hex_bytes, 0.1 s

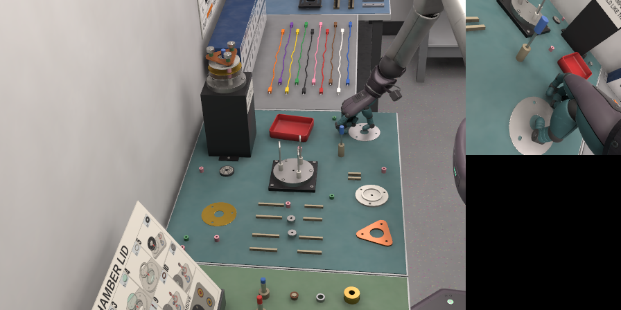R 276 1176 1646, 0 100 0, -98 0 -18, 29, tips 16 17 107, 16 78 107, 6 44 74, -10 40 66, -21 39 60. Base. Camera 1180, -5 60 80, 100 8 0

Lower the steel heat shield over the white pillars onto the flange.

7FF801807800800800B3A800800800800800800800800800800800800800800800800800800
